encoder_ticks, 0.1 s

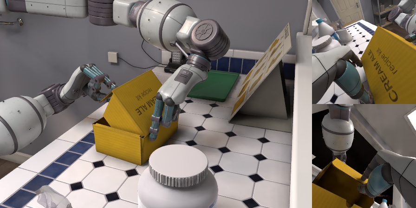R joints 67 16 -82 108 -71 -94 82, 685 103 148, 97 -19 -18, 17 -5 98, 5, tips 23 38 154, 24 72 157, 9 56 79. L joints 107 22 -93 45 129 -83 -69, 849 99 84, -24 1 -97, 5 100 0, 69, tips 20 3 154, 21 -117 156, 9 -54 89. Torso joints 488. Base. Camera 1149 -580 474, -39 82 -41, 90 43 0
2807,2231,1111,3274,1244,981,2980,5,23,38,154,24,72,157,9,56,79,3269,2295,995,2564,3521,1101,1259,69,20,3,154,21,-117,156,9,-54,89,488,0,0,2048

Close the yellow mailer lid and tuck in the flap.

2804,2229,1118,3269,1261,984,2976,12,22,35,153,24,79,155,9,55,84,3269,2295,994,2565,3521,1100,1259,63,22,-1,155,22,-116,157,9,-54,85,488,0,0,2048
